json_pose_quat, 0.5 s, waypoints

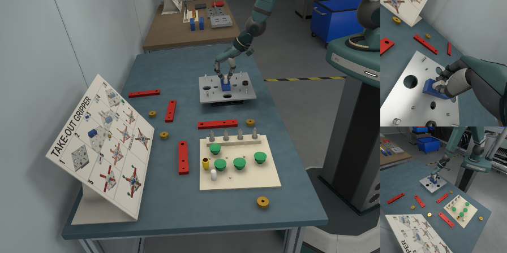R 428 -318 118, -1 -5 -100, 78 -63 2, 9, tips 14 33 124, 23 56 125, 10 58 125. Base. Camera 897 614 642, -23 -77 -59, -92 37 -11
{"arm": {"position": [0.428, -0.318, 0.118], "rotation": [0.020, 0.902, 0.431, -0.015], "gripper": 0.009, "thumb": [0.014, 0.033, 0.124], "index": [0.023, 0.056, 0.125], "middle": [0.010, 0.058, 0.125]}, "base": [0.000, 0.000, 0.000]}

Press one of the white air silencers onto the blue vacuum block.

{"arm": {"position": [0.427, -0.317, 0.108], "rotation": [0.018, 0.902, 0.431, -0.017], "gripper": 0.000, "thumb": [0.019, 0.064, 0.110], "index": [0.021, 0.043, 0.119], "middle": [0.006, 0.042, 0.117]}}
